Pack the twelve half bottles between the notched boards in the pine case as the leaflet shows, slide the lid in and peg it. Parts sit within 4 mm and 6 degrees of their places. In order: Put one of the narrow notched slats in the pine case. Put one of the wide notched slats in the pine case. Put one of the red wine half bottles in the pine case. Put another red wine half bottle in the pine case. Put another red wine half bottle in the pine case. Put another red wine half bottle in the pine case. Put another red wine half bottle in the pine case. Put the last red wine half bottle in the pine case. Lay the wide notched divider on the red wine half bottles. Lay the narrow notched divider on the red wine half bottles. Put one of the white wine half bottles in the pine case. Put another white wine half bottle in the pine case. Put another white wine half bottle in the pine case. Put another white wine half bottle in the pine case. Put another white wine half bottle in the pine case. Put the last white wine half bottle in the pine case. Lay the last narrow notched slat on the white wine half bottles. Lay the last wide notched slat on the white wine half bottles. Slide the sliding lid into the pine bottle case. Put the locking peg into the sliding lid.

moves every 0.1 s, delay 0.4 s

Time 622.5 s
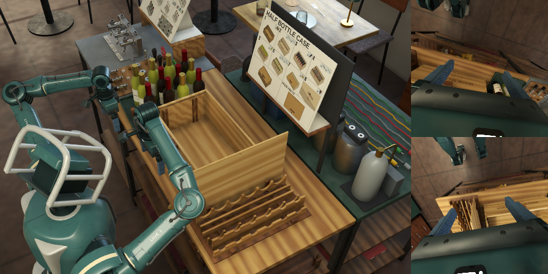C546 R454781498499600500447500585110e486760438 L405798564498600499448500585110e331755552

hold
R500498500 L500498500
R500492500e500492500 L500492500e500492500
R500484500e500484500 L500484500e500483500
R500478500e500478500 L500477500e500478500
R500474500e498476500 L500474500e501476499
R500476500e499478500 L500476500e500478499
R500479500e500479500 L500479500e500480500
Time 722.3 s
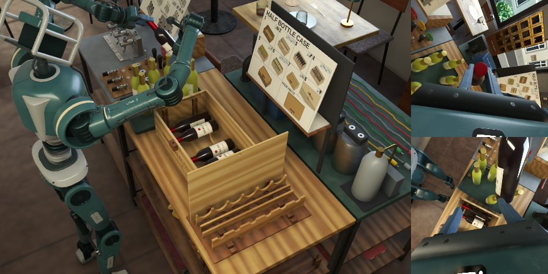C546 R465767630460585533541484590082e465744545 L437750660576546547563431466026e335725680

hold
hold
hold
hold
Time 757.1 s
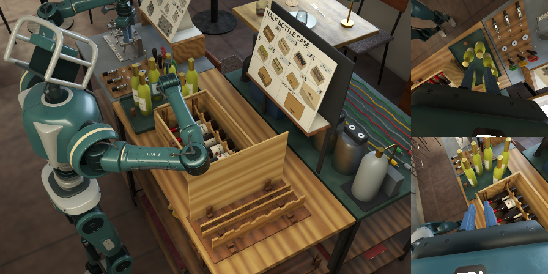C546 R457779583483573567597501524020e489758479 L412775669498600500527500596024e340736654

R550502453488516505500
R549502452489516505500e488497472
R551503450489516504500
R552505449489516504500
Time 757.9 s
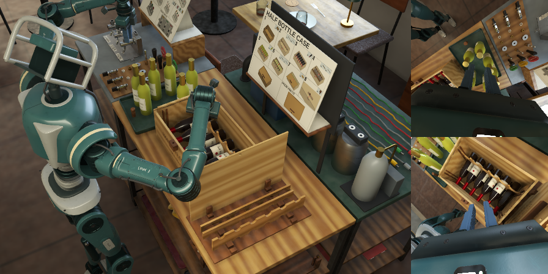C546 R496780545497589546597514480020e481757454 L412775669498600500527500596024e340736654

R541530454489517504500
R539538457489516504500e499503498
R537545460490516503500
R535549463490516502500
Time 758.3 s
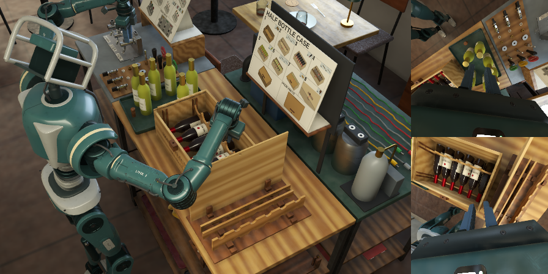C546 R518787521500595531586516451020e478759448 L412775669498600500527500596024e340736654

R530553467490515501500
R526556470491514501500
R523558473492514500500
R521558476492513499500
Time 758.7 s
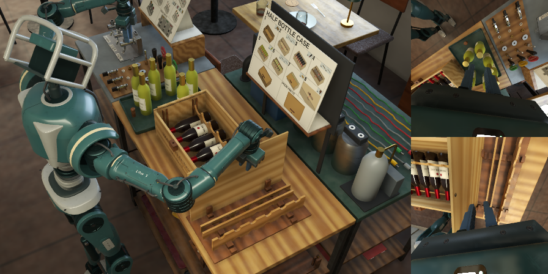C546 R532803505500598518573513432020e478761447 L412775669498600500527500596024e340736654

R516554483494510499500
R510546490496507499500
R505534496
R502522500499501499500
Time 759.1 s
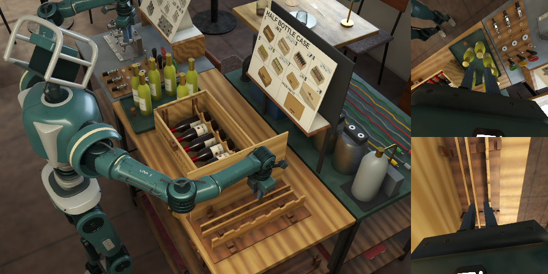C546 R542827492500600506556505417020e480766451 L412775669498600500527500596024e340736654

R501511500
R501505500
hold
hold
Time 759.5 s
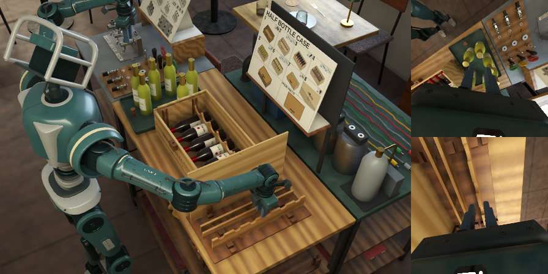C546 R546845488501600501549500413020e482773456 L412775669498600500527500596024e340736654

R500500501
hold
hold
hold
hold
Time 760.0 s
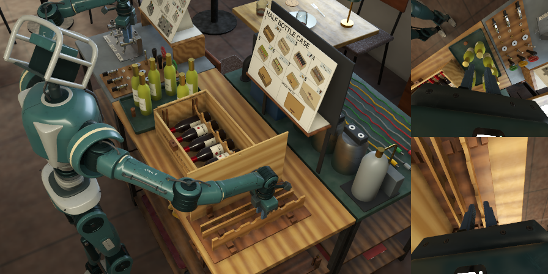C546 R547846488501600500549500413020e482773457 L412775669498600500527500596024e340736654

R500501500
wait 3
R500501500
R500503500
R500507501
R500511501
R499514500
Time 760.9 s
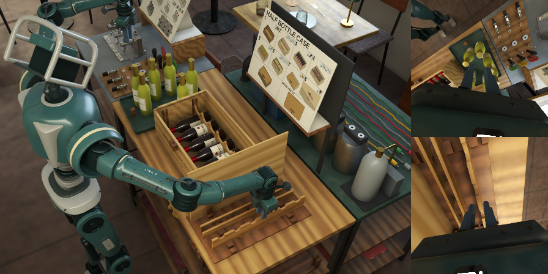C546 R547846488501600500549500413020e482773457 L412775669498600500527500596024e340736654

R499516500
R499515500
R500513500
R501508500
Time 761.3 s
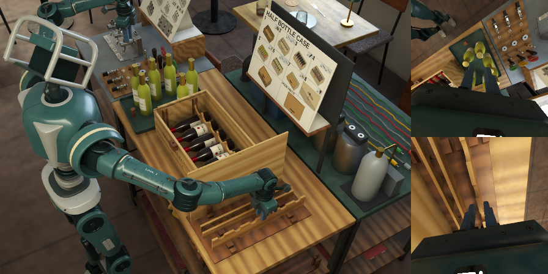C546 R546851489501600500548500413020e482775458 L412775669498600500527500596024e340736654

hold
R500501500
R500500500500500500480
hold
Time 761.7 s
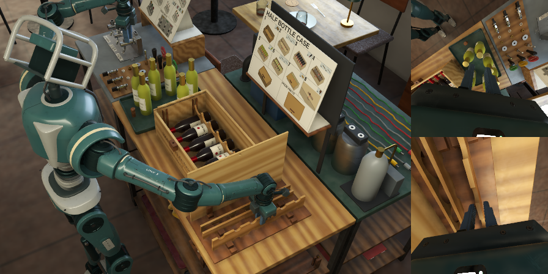C546 R546856489501600500549500413020e483777459 L412775669498600500527500596024e340736654

R500500500
hold
R500499500
R500494500
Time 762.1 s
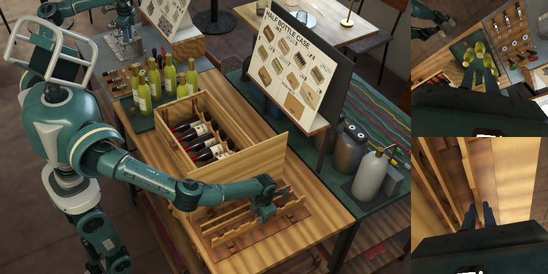C546 R546857489501600500549500413013e483777460 L412775669498600500527500596024e340736654

R500487500e500491496
R498474501501500499500
R497461504503499499500
R495449508505497497500
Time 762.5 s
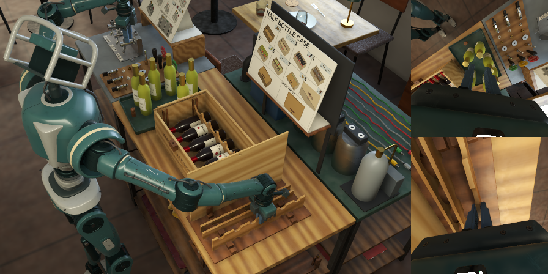C546 R546856489501600500549500413007e483777460 L412775669498600500527500596024e340736654

R493441511507495496500
R490436514509494495500
R487435517509493495500
R484435520507492496500
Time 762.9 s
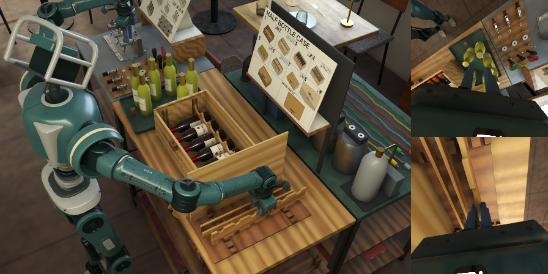C546 R545843490503600503550502413007e482772455 L412775669498600500527500596024e340736654

R483437524506492497500
R482441528505491497500
R479444532504490497500
R475448536503488498500e507485512
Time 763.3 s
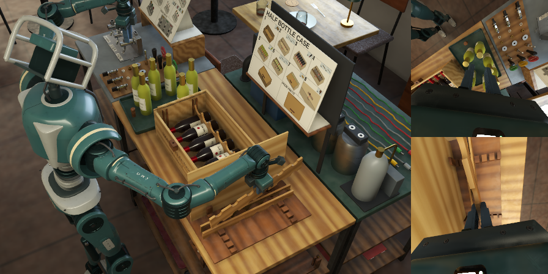C546 R541815496510598516558507419007e476765445 L412775669498600500527500596024e340736654

R471451539502487499500
R468456543501487499500
R466464546500485499500
R462473547499483500500
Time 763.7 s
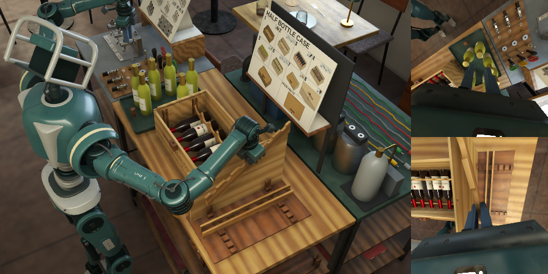C546 R532790509512596524569509429007e476761445 L412775669498600500527500596024e340736654

R458481548499482500500
R456492549498480500500
R457502548497477500500e510492535
R457513548497475499500e509496536
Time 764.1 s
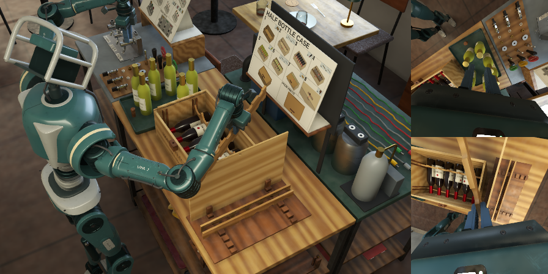C546 R518772527508596527584508446007e481754454 L412775669498600500527500596024e340736654

R458523545496473499500e508501537
R461533539495472499500e506505534
R465541534495471498500
R470548528495470496500
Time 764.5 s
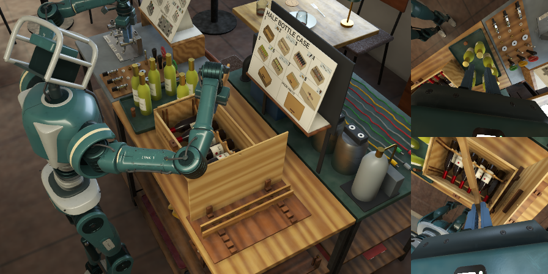C546 R499770548500597524597506475007e486750469 L412775669498600500527500596024e340736654

R474550523495471496500
R480547516496476496500
R488540510497483497500
R494527505498491498500
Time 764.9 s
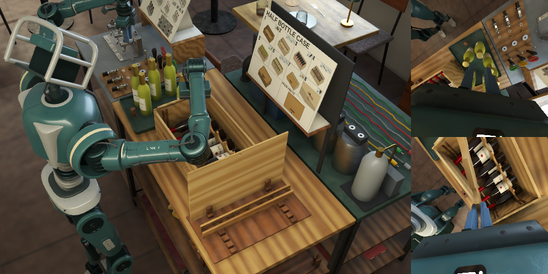C546 R484786565495599514598503518007e489752485 L412775669498600500527500596024e340736654

R498515502500497500500
R500506500500499500500
hold
R500499500
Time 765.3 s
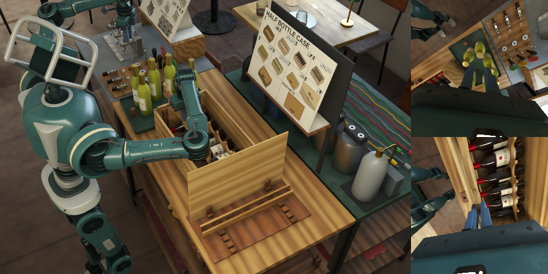C546 R477805571496600507588500548007e490759495 L412775669498600500527500596024e340736654

hold
R500500500
R500502500
R501505500
R501509500
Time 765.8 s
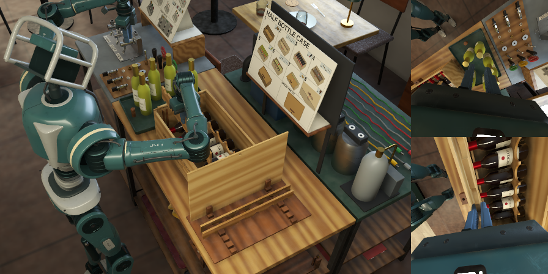C546 R476808572496600506587500550007e490761496 L412775669498600500527500596024e340736654

R500512499
R501511498
R502510498
R501509498499500499500
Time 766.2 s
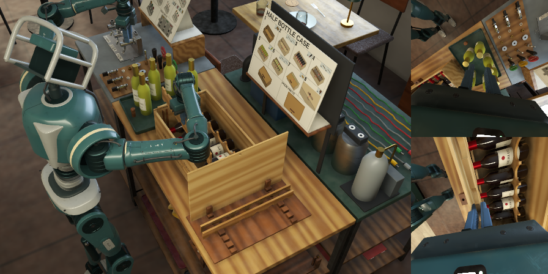C546 R477809572496600506587500550007e490762496 L412775669498600500527500596024e340736654

R500509498497500498500
R500509500497500498500
R501511501497500499500
R500513501498500499500
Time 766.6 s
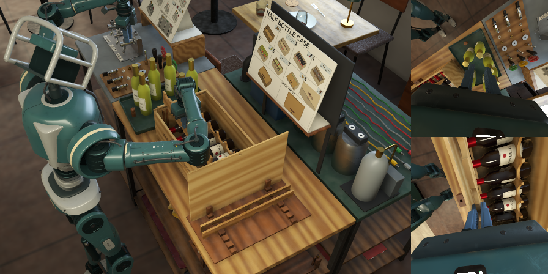C546 R477814571497600506587500550007e490764495 L412775669498600500527500596024e340736654

R499516501
R499522501
R499527501
R500534501
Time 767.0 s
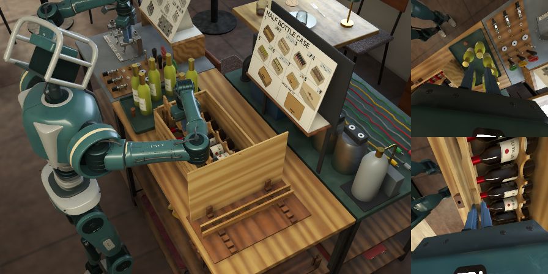C546 R477819571499600502587500550007e489765497 L412775669498600500527500596024e340736654

R501538500
R501536499
R500530500
R500521501
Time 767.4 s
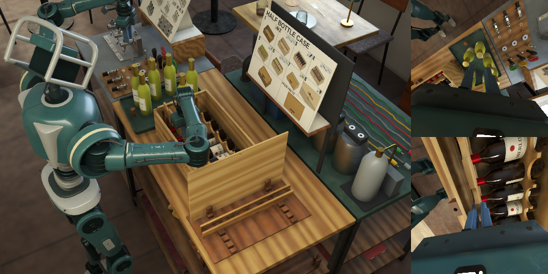C546 R477832571499600501587500550007e489772499 L412775669498600500527500596024e340736654

R500512500
R500505500
R500503500
hold
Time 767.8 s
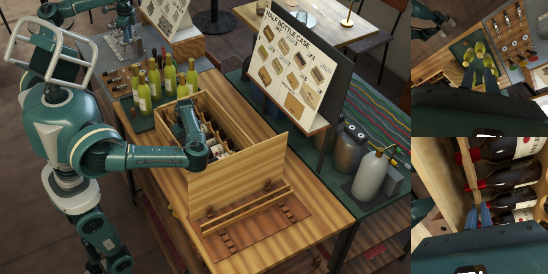C546 R477844571499600501587500550007e488777499 L412775669498600500527500596024e340736654

hold
R500501500500500500517
hold
hold
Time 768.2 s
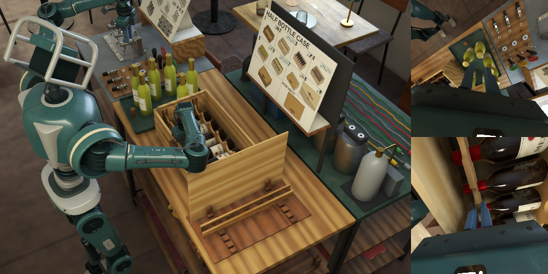C546 R477847571500600501587500550007e488779500 L412775669498600500527500596024e340736654

hold
R500497500e501494500 L502500499501502500531
R500491500e501493501 L506502498503506500500
R500480501e502489498 L514505496506512501500
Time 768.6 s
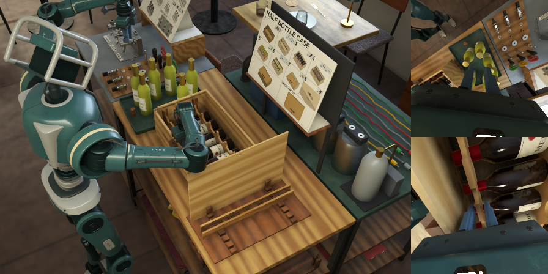C546 R477847571500600501587500550024e488779500 L412775669498600500527500596024e340736654

R500467501 L524508494510520503500
R501460502 L531511492513525503500
R501461500 L534513491514528504500
R500471499 L534514490514530505500
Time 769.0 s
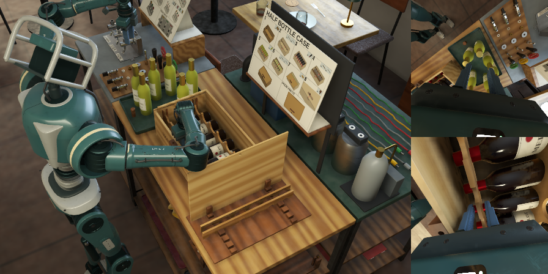C546 R477844571500600501587500550024e488777500 L414776668498600504533497594041e341736654

R500484499 L535513489514530505500e529494493
R500493500 L536513489515530505500
L536513489515530506500
L536515489514530506500
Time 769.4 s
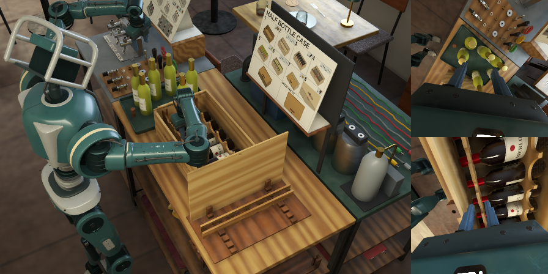C546 R477827572500600501587500550024e489769499 L429782664498596527571483568055e355734652

L536514489514530506500
L535513489515530506500e525500490
L534513488515530506500e522499490
L533514488514529505500e520503492
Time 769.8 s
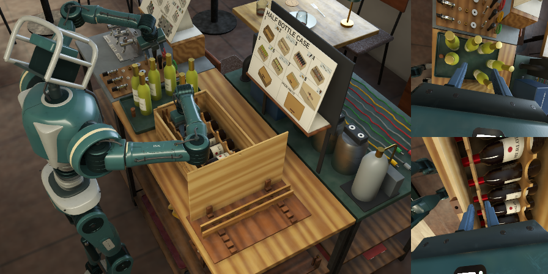C546 R477825572500600501587500550024e489768499 L443787659504589544593480531055e364733649

L531515489514528505500e517505493
L525516491513525505500e514505494
L519517493510519503500
L511515496506512501500
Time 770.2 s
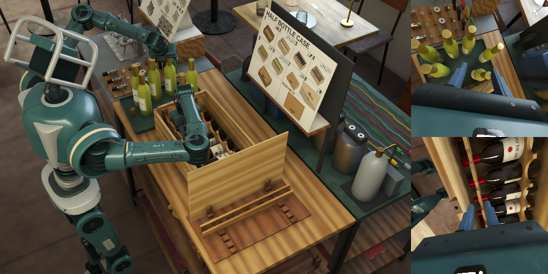C546 R477825572500600501587500550024e489768499 L458793654520579558598488482055e376733645

L504511498503506501500
L501506500
hold
hold
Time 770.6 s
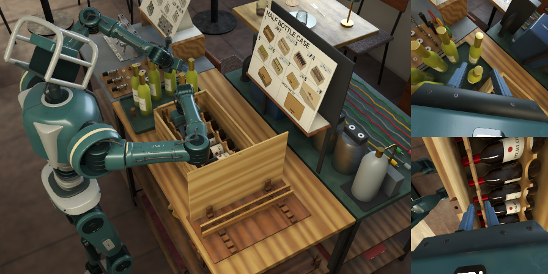C546 R477825572500600501587500550024e489768499 L468801650536570562587500450055e382736643

hold
L500503501
L500507502
L501513504
L502518505500500499500
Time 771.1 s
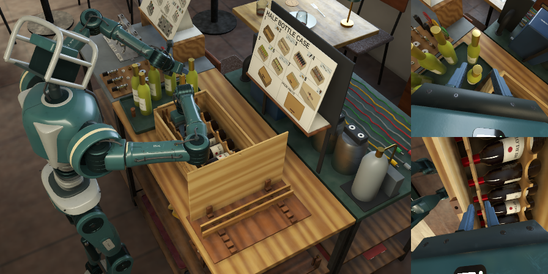C546 R477825572500600501587500550024e489768499 L468803650537570562585501447055e383737643

L502521505
L502520505
L502515504
L502510502500500500461
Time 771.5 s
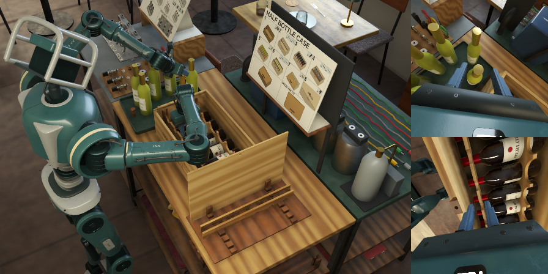C546 R477825572500600501587500550024e489768499 L468807652537570562585501448055e384739643

L501505501
hold
hold
hold
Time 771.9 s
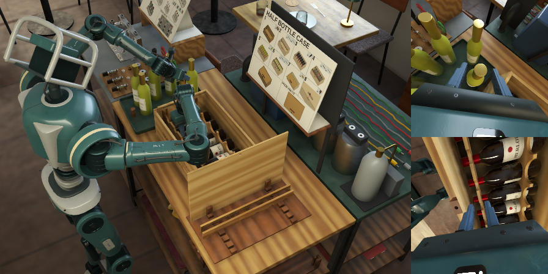C546 R477825572500600501587500550024e489768499 L469815654537569562585500448055e385744644

hold
R500499501500500500540 L500499500
R500492504502499501540 L499495500
R500482509505496503540 L499489500
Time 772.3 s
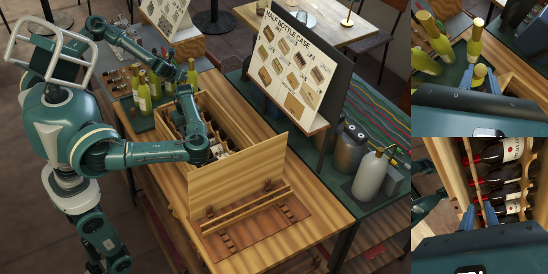C546 R477825572500600501587500550024e489768499 L470815654537569562585500448026e386745644

R499466517509493505540 L501475500e496485498
R498452523513490507538 L502462500
R498443527515488508500 L500450499
R499438530516487508500 L499443499
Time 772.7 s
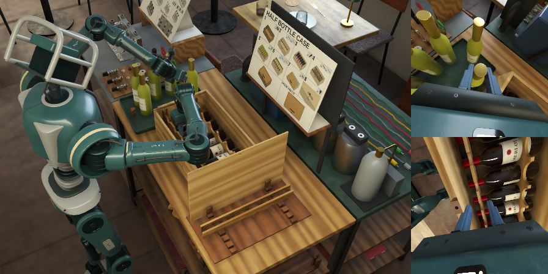C546 R477823573498600503586500551039e489767499 L469815654537570561585501448026e386745644

R499436532517486508500 L500438499501500497500
R499436532517486509500 L499439497500499495500e485475495
R500437531517487509500 L494443490498498489500e479476498
R500438530517487508500 L490448482496497483500e472481502
